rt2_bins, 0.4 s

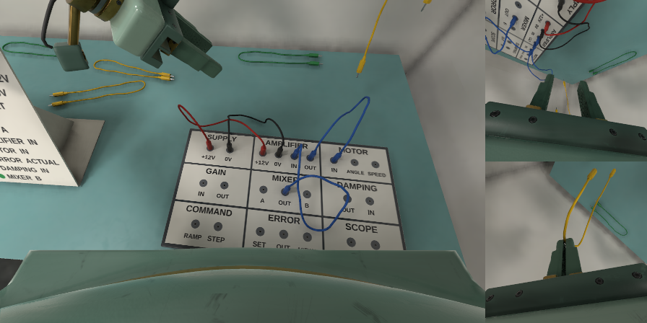R 654 -297 431, 43 -14 -89, -64 66 -41, 2. L 439 52 284, 21 -58 -79, 94 34 0, 40. Base. Head 0 66. Camera 179 0 501, 40 0 -91, 0 -100 0

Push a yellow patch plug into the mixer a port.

0 128 128 128 128 128 128 255 128 128 128 128 128 128 163 76 141 118 128 128
